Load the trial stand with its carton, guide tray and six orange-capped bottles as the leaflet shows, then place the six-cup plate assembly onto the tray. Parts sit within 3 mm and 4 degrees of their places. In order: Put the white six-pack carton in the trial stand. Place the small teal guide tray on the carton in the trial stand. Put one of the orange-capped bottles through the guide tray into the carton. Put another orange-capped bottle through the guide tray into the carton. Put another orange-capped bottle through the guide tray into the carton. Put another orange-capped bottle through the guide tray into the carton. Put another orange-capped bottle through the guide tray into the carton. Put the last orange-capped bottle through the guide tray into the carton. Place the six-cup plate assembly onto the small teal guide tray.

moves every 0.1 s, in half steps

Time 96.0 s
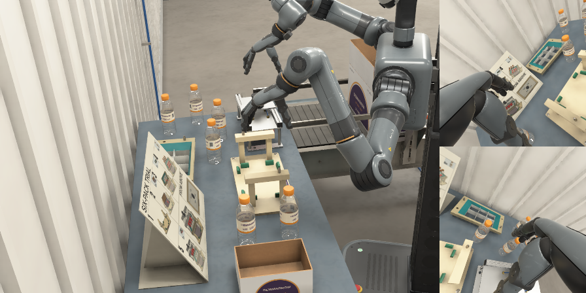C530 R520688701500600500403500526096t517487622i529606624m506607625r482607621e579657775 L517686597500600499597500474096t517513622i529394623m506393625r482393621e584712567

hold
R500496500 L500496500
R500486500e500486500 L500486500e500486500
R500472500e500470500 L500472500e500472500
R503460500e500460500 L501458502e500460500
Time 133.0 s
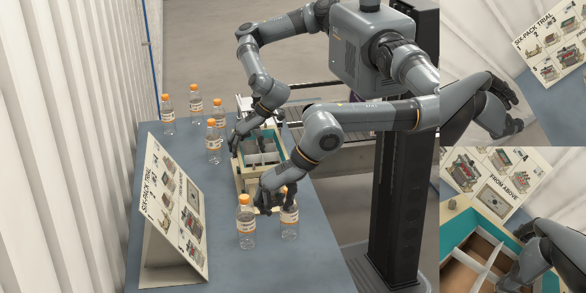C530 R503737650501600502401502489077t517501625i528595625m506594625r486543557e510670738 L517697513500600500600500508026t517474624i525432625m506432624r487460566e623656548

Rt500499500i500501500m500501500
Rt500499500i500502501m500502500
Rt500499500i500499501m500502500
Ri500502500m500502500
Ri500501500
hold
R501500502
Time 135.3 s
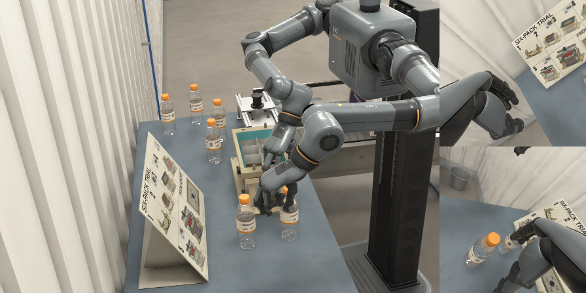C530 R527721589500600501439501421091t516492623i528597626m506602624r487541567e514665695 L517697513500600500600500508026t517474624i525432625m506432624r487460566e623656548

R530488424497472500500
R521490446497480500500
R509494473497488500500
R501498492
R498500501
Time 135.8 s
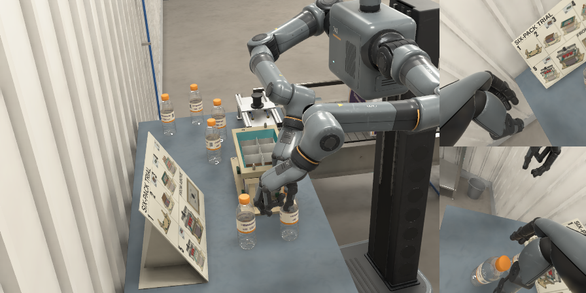C530 R530719579500600500450501413091t516492623i528597626m506602624r487541567e519664686 L517697513500600500600500508026t517474624i525432625m506432624r487460566e623656548

hold
R498502501t500504500i500503498m500497500
R497514500t500509500i500497498m500491500
R493528500499500498500t500512500i499494498m500487500e502520503
R494536499t500511500m500488500e505524504
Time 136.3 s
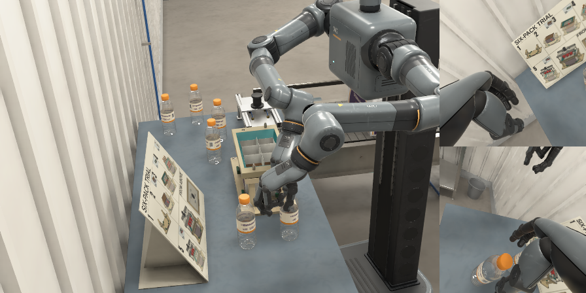C530 R529723579501600500450500413072t517503624i528592625m506591624r487541567e519666687 L517697513500600500600500508026t517474624i525432625m506432624r487460566e623656548

R497534500t500512500i499493499m500488500e506518501
R498528501t500510500i499489500m500495500
R501522502t500504500i499494500m500495500
Rt500503500i499495500m500496500
Ri500498500m500498500
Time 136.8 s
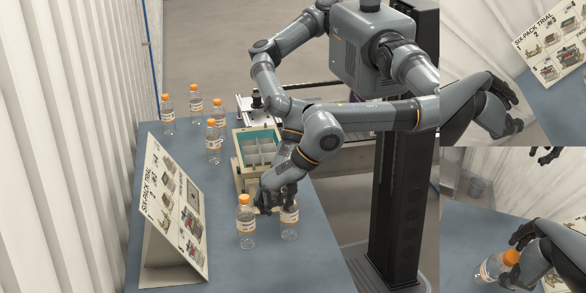C530 R529729579501600500450500413052t517513624i527582624m506580624r487541567e520669687 L517697513500600500600500508026t517474624i525432625m506432624r487460566e623656548

R500500500t501511499i500494500m500495499r500500498
Rt500501500i500499500m500499500r500499500
Rt500507499i500495500m500495500r500500499
Rt500502500r500500501
Rt500508500i499491500m500491500
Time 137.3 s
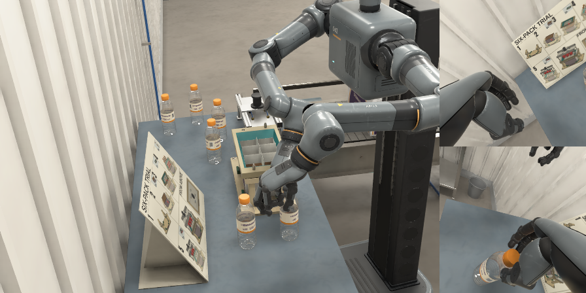C530 R529729579501600500450500413038t517521623i526575625m506575624r487540566e520669687 L517697513500600500600500508026t517474624i525432625m506432624r487460566e623656548

Rt500509500i499489500m500489500
Rt500510500i499489500m500489500
Rt500505500i499494500m500496500
Rt501510497i500496498m500497498r500500498
Rt502522492i499491496m500492495r500500497
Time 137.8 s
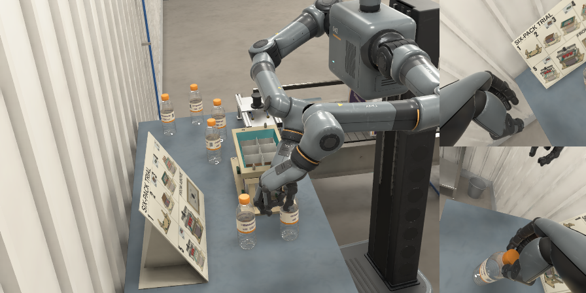C530 R529729579501600500450500413023t517528623i525567625m506567624r487540566e520669687 L517697513500600500600500508026t517474624i525432625m506432624r487460566e623656548

Rt503528489i499487495m500488494r500500497
Rt503525490r500500497
Rt503527490i499484496m500486495r500500497
Rr500500497
Rr500500497
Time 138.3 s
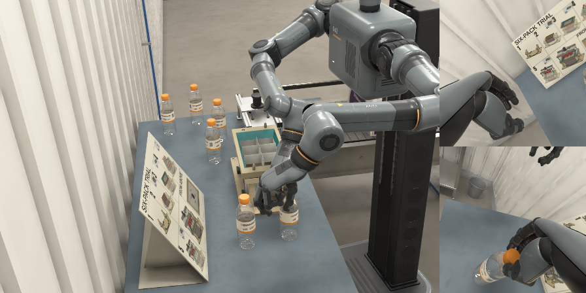C530 R529729579501600500450500413021t517529623i525567625m506566624r487540561e520669687 L517697513500600500600500508026t517474624i525432625m506432624r487460566e623656548

R500494500
R500472500r500501497
R501444502
R501418504
R499398508r500501499e486462505
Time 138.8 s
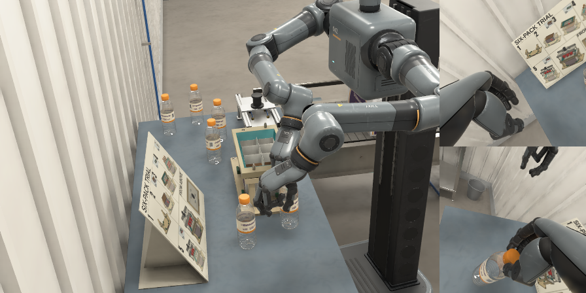C530 R529716579501600499450500413021t516529623i525567625m506566624r487541557e518664687 L517697513500600500600500508026t517474624i525432625m506432624r487460566e623656548

R499392518
R496400531
R492410549498500501500
R490420566
R489436581e468480570
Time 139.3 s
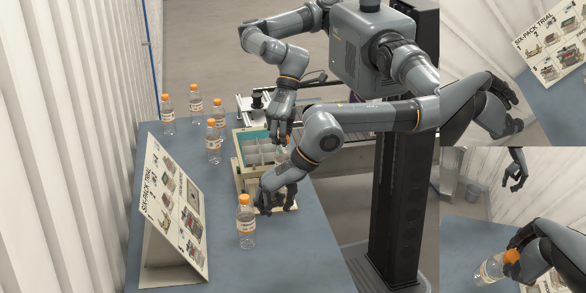C530 R527691592500600498450498413021t516529623i525567625m506566624r487542557e512653696 L517697513500600500600500508026t517474624i525432625m506432624r487460566e623656548

R488450593e471496580
R486466599500500500500e476500587
R484478603
R485486605
R484486603500502500500
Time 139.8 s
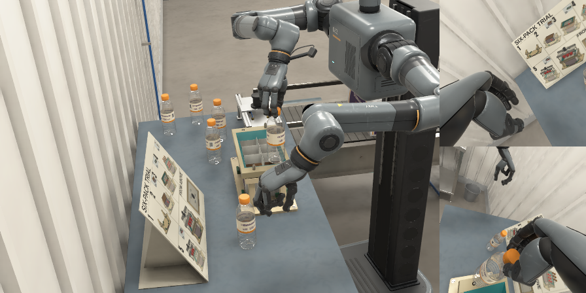C530 R523684619499600497450497413021t516529623i525567625m506566624r487542557e506653722 L517697513500600500600500508026t517474624i525432625m506432624r487460566e623657548

R485490602
R487494598
R491512570
R495526536
R497522512t505527490r500501500
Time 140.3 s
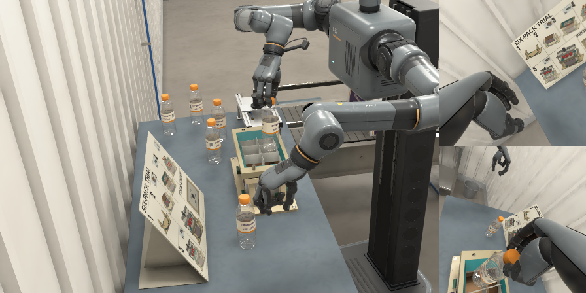C530 R521687638499600497449497414021t516529623i525567625m506566624r486542557e508654744 L517697514500600500600500508026t517474624i525432625m506432624r487460566e622657548

hold
hold
hold
R505512504498500497500
R506530505e506528511
